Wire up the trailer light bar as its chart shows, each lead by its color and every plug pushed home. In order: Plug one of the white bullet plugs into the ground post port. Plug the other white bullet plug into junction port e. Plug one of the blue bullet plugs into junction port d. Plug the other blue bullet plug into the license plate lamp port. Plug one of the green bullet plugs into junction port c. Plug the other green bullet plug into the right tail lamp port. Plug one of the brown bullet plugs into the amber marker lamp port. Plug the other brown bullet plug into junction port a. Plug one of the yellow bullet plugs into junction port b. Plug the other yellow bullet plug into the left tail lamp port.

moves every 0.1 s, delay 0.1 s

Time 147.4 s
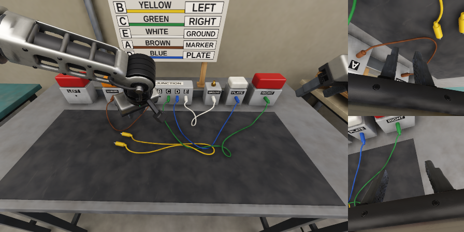C543 R594555335501586550600500498066e627524246 L465581341469587538423501436026e419504300 E500543

L492505490500483500500
L493506491500483500500
L494506491500484500500
L493505491499484500503
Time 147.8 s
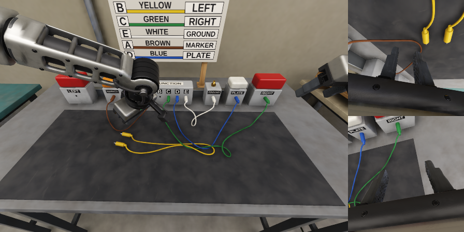C543 R594555335501586550600500498066e627524246 L461583337460587530442501419026e421506301 E500543

L493505491499483500500
L494505491500483501500
L495505492500486501500
L496504494500489500500
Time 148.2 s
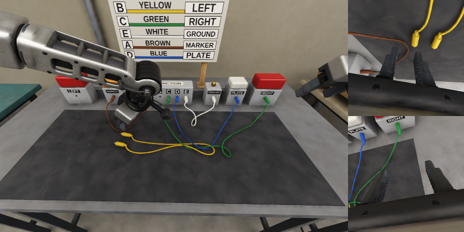C543 R594555335501586550600500498066e627524246 L458585333453587518464500407029e422508302 E500543

L496503496500491500500
L497502497500494500500
L499501498500497500500
hold
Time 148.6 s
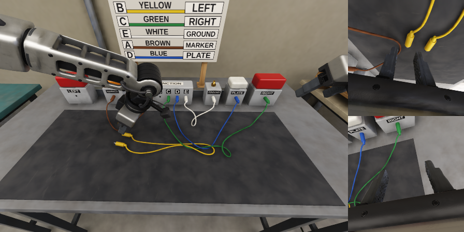C543 R594555335501586550600500498066e627524246 L457587331452587513475500403029e422509302 E500543

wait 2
L500501500
L500503500500500500497
L500505500500500500497
L500506501
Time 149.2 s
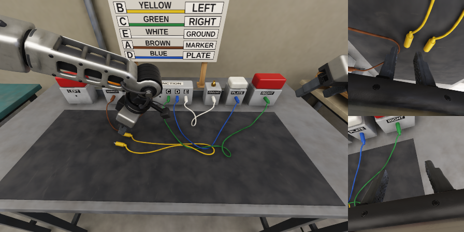C543 R594555335501586550600500498066e627524246 L457587331452587512475500403026e422510303 E500543

L500506501
L500506500
L500506500
L500506500
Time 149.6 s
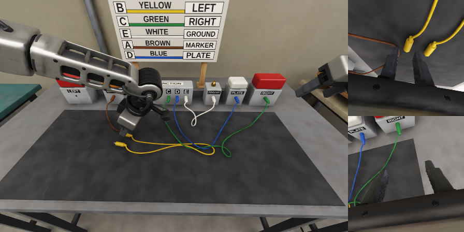C543 R594555335501586550600500498066e627524246 L457590331452587512475500403026e422511303 E500543

L500505500
L500505500
L499506500500500500497
L499506499
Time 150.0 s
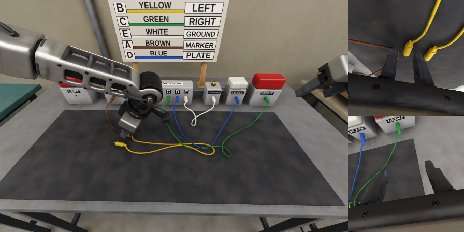C543 R594555335501586550600500498066e627524246 L457592331452587512475500403025e423513304 E500543

L500505500
L501504500
hold
hold
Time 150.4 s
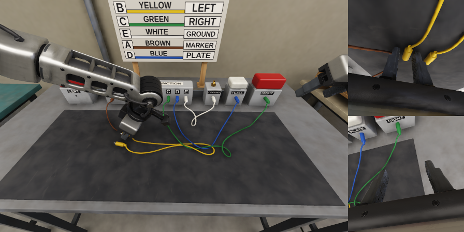C543 R594555335501586550600500498066e627524246 L457595331452587512475500403023e423513304 E500543

L500501500500500500477
hold
hold
hold
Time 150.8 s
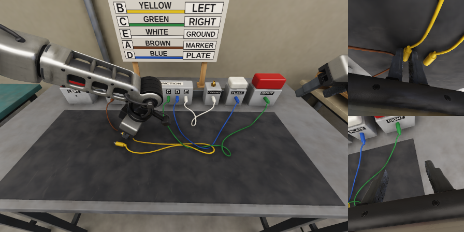C543 R594555335501586550600500498066e627524246 L457595331451587512475500403011e423513304 E500543

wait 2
L500497500
L500493501
L501488501500502500500
L503484502500504500500e501489497
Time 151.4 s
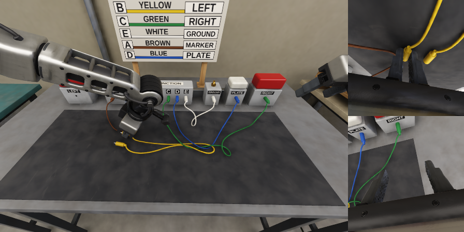C543 R594555335501586550600500498066e627524246 L457592332452587513475500403011e423512303 E500543

L508484504500508500500e503488497
L512486507499513500500e505490498
L515490508500515500500
L516493508500516499500
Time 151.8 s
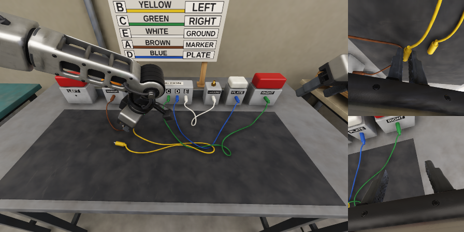C543 R594555335501586550600500498066e627524246 L461586334454587519461500408011e425507303 E500543

L515496507500517500500
L514497507500517500500
L514497507500517499500
L514497508500516499500
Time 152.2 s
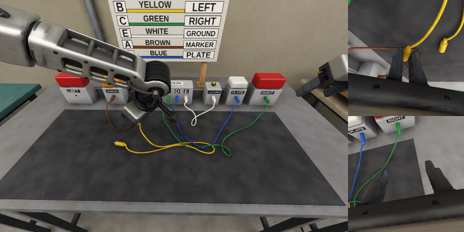C543 R594555335501586550600500498066e627524246 L468584337461587530439500421011e426506302 E500543

L514498509501516500500
L515499510501517500500
L513499510500517500500
L511500509500516500500
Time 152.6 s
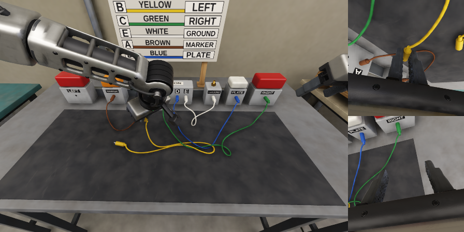C543 R594555335501586550600500498066e627524246 L474583341470587540421500439011e426506303 E500543

L510501509500516499500
L509501510500517499500
L508501510500517500500
L507501510501517500500e496500499
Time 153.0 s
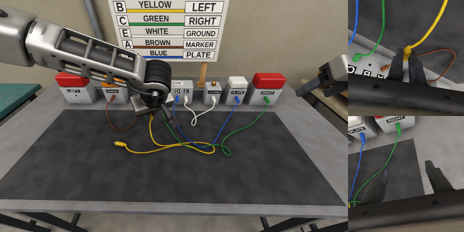C543 R594555335501586550600500498066e627524246 L478583345481587546408500461011e424507302 E500543

L507501511501516500500e496500499
L508500512500516500500e495501499
L508501514500517500500
L507502516500516499500
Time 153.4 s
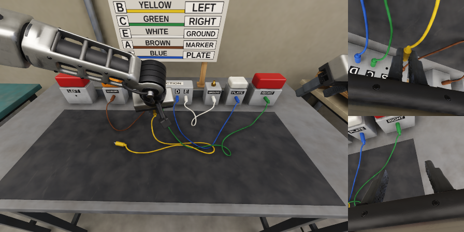C543 R594555335501586550600500498066e627524246 L482584350493587549401500486011e422508302 E500543

L505503520500512499500
L504502524500507500500
L502502522500503500500
L500502517
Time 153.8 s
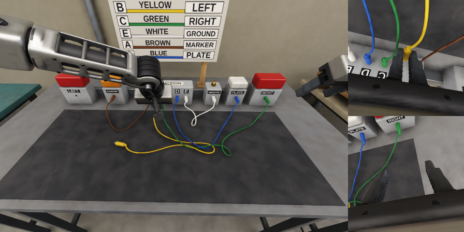C543 R594555335501586550600500498066e627524246 L484585360501587549400501501011e423511303 E500543

L499501513
L500501509
L501500505
hold
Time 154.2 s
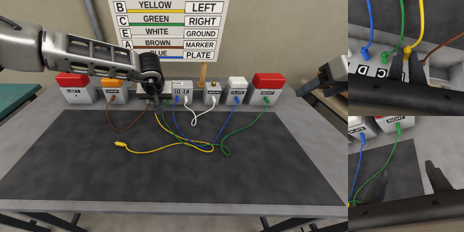C543 R594555335501586550600500498066e627524246 L484586364501587549400501501011e424513304 E500543

hold
hold
L500500502
L500500503501500501500
L500500504
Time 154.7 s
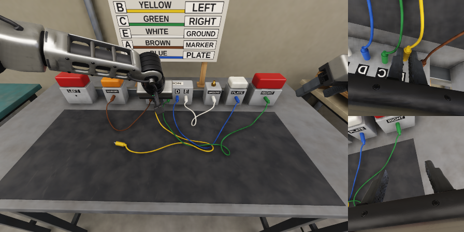C543 R594555335501586550600500498066e627524246 L484585365501587550400501501011e424513304 E500543

L500500505
L500500506
L501500506
L501499505
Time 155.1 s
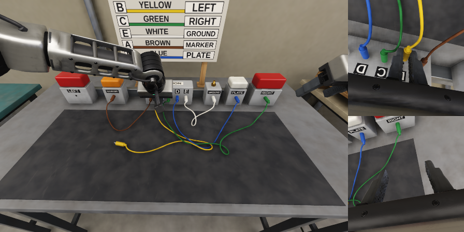C543 R594555335501586550600500498066e627524246 L484585367500587550400500501011e425513305 E500543

hold
L500500502
L500501502
L500501502500501500500
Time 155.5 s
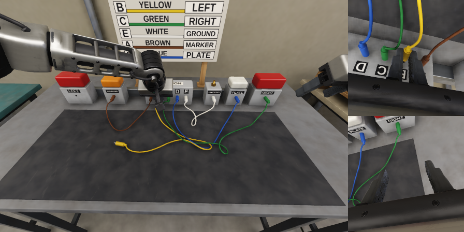C543 R594555335501586550600500498066e627524246 L484585369501586550400500501011e426514305 E500543

L500501502
L500500502
L501500502
L501500502
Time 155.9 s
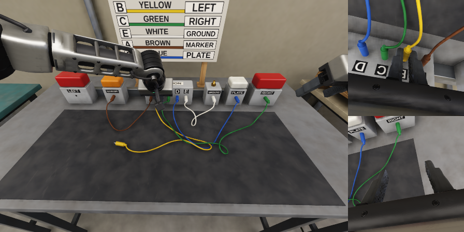C543 R594555335501586550600500498066e627524246 L484585369501587550400500502011e426514305 E500543

L500500503
L500500503
L501500504
L501500504
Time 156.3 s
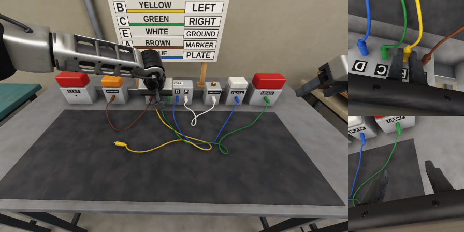C543 R594555335501586551600500498066e627524246 L484585370501587550400500502011e426514305 E500543

L501500505
hold
L501500506
hold
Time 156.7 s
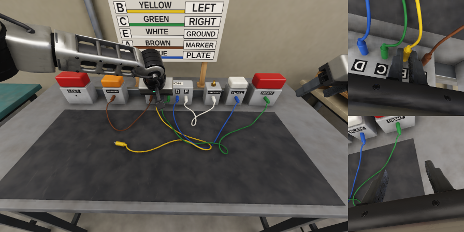C543 R594555335501586551600500498066e627524246 L484585370500587549400499502011e427515305 E500543

L501500506
L501500507
L501500508
hold
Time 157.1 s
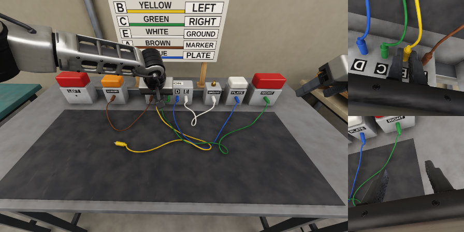C543 R594555335501586551600500498066e627524246 L484585371500587549400499502011e427515306 E500543

L501500506
L500501507
L500501508
hold
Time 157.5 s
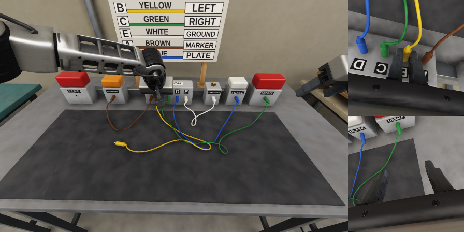C543 R594555335501586551600500498066e627524246 L484585372500587549400499502011e427515306 E500543

hold
L500501506502500499500
L500501504
L500501502502500499500e499497499
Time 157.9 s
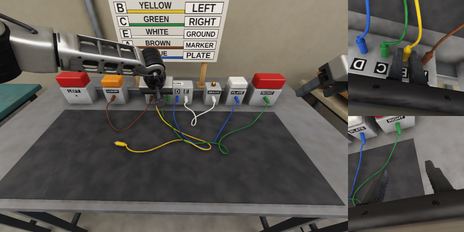C543 R594555335501586551600500498066e627524246 L484585372501587549400500502011e427515306 E500543

L500500501
L500500500
L500500499
hold
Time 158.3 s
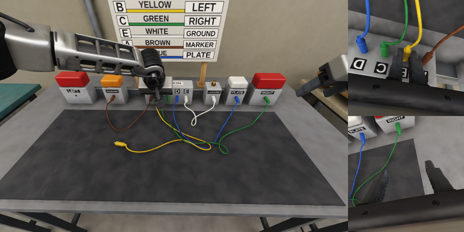C543 R594555335501586550600500498066e627524246 L484585371501586550400501502011e427514305 E500543

hold
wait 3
L500500499500500500514
L500500499500500500512
L500500499
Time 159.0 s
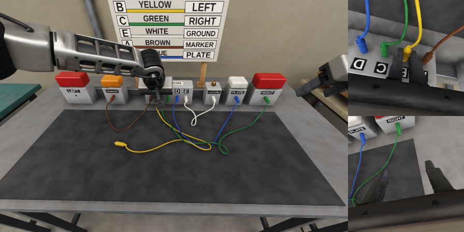C543 R594555335501586550600500498066e627524246 L484585371502586550400501502025e426514305 E500543

hold
hold
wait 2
L500496498500500501500
L500490496
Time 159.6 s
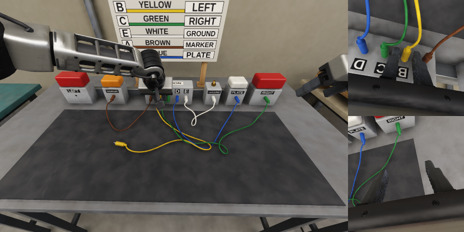C543 R594555335501586550600500498066e627524246 L484585371501586551400500502023e426513305 E500543

L500483492
L499480488
L497486478499497500500
L494495469499494500500
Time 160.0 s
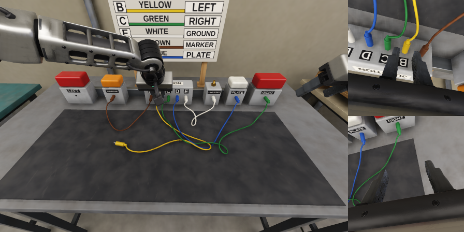C543 R594555335501586550600500498066e627524246 L483578365500586550400500500023e423508303 E500543

L491500467500489500500
L489501470500485500500e498488495
L488502473500483501500
L487503475500483501500
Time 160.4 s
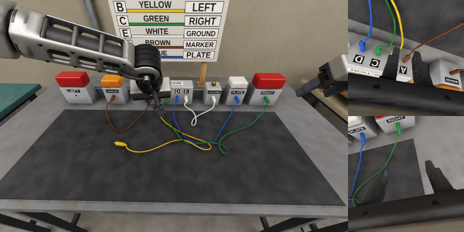C543 R594555335501586550600500498066e627524246 L479578351490586550402500480023e421504300 E500543

L487503478499483500500
L486503481499483500503
L487503483500483500500
L487503483500483500500
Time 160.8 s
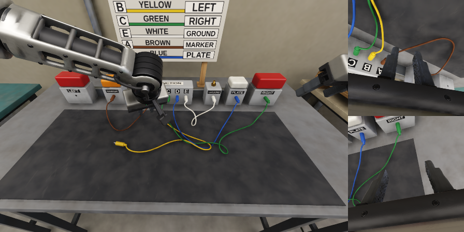C543 R594555335501586550600500498066e627524246 L473579342478586545411500455026e421503300 E500543

L487504484499483500500
L487504485499483501500
L488505485500483501500
L488505485500483500500
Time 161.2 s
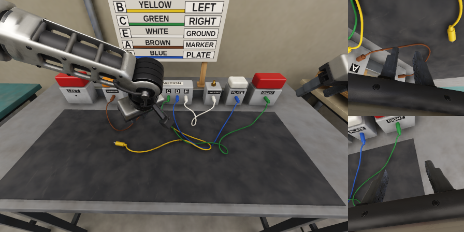C543 R594555335501586550600500498066e627524246 L467581335466586538425500434026e422503300 E500543

L487504486500483500500e501499500
L487504486500483500500
L488505486500483500500
L488506486499483500503
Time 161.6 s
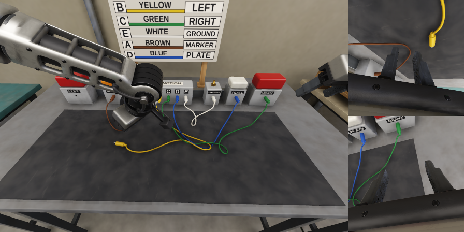C543 R594555335501586550600500498066e627524246 L462583329458586528445500417026e421504300 E500543

L488505486499483500500
L489505487500483500500
L490505489500485500500
L492504491500488500500
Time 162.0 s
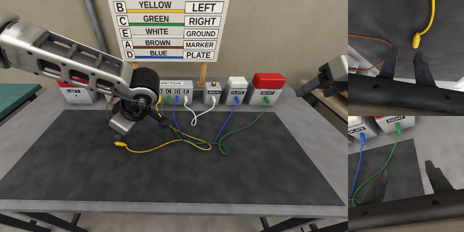C543 R594555335501586550600500498066e627524246 L457585323453587516467500406029e420505300 E500543

L494503493500491500500
L496502495500494500500
L498501498
hold
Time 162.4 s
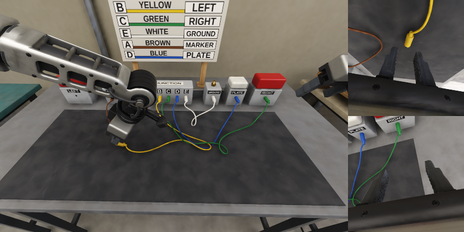C543 R594555335501586550600500498066e627524246 L455586321451587512477500403029e419506300 E500543

hold
L500501500
L500502500
L500504500499499500500
L500505500
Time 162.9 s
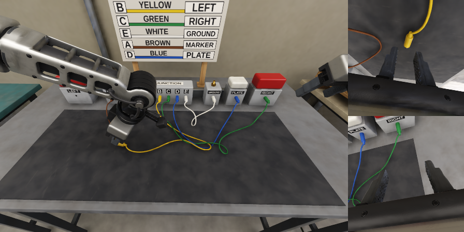C543 R594555335501586550600500498066e627524246 L455587321451587511477499403029e419507301 E500543

L499505500500500500497
L499505500
L500506500
L500506500500499500500
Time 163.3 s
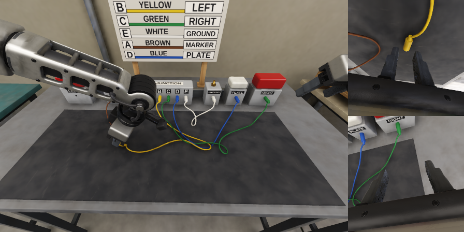C543 R594555335501586550600500498066e627524246 L454589321451587511477499403026e419508301 E500543

L499506500
L499506500
L500505500
L500505500
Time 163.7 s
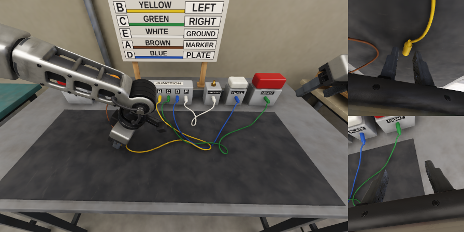C543 R594555335501586550600500498066e627524246 L454592321451587510478499402026e419510302 E500543

L499505500500499500500
L499505500
L500504500
hold
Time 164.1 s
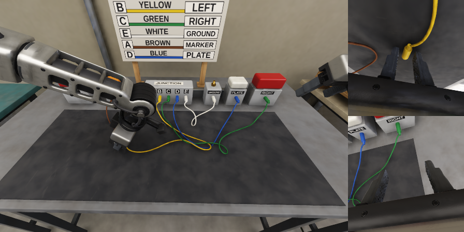C543 R594555335501586550600500498066e627524246 L454594321451587510479499402026e420511302 E500543

hold
L500500500500500500474
hold
hold
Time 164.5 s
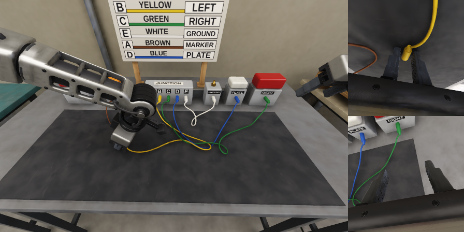C543 R594555335501586550600500498066e627524246 L454594321451587510479499402012e420511302 E500543

L500499499501500500500
hold
L500500500
hold
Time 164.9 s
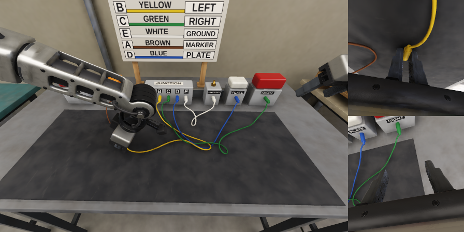C543 R594555335501586550600500498066e627524246 L454594321451587511479500402012e420511302 E500543

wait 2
L500499500
L499496501499501500500
L499494501
L499494501500501500500
L499495501
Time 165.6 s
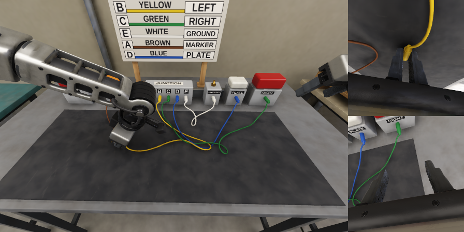C543 R594555335501586550600500498066e627524246 L454592321451587511478499402012e419510302 E500543

L498495501500501500500
L498495501
L498494501500501500500e499492497
L498494501e499492497
